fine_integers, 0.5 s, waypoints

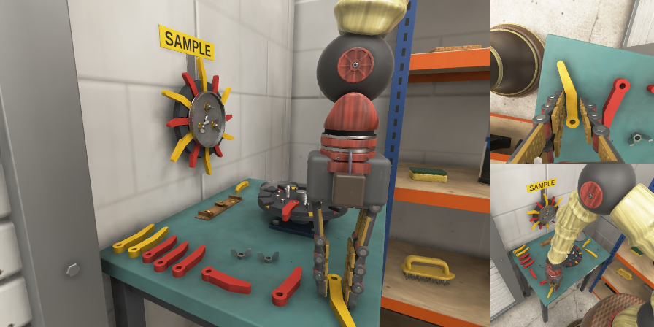R 442 28 25, 0 0 -100, 99 15 0, 23. Base. Camera 430 372 260, 39 -90 -21, -92 -39 0
44228,2825,2518,20435,23838,10,2275,0,0,0

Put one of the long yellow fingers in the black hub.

44221,2832,2563,20428,23833,31,1075,49,13,10
